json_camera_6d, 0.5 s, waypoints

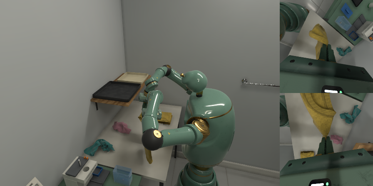R 28 119 1258, -24 86 45, -97 -16 -20, 3. L 55 210 1066, -15 89 43, -98 -8 -16, 3. Base. Camera 1010, -3 -90 -43
{"right": {"position": [0.028, 0.119, 1.258], "rotation": [0.103, 0.485, -0.869, -0.966, -0.158, -0.203], "gripper": 0.003}, "left": {"position": [0.055, 0.210, 1.066], "rotation": [0.104, 0.450, -0.887, -0.984, -0.084, -0.158], "gripper": 0.003}, "base": [0.000, 0.000, 0.000]}

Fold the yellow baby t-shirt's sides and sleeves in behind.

{"right": {"position": [-0.021, 0.134, 1.232], "rotation": [0.397, 0.492, -0.775, -0.872, -0.063, -0.486], "gripper": 0.004}, "left": {"position": [0.072, 0.218, 1.048], "rotation": [0.413, 0.425, -0.806, -0.901, 0.060, -0.430], "gripper": 0.000}, "base": [0.000, 0.000, 0.000]}
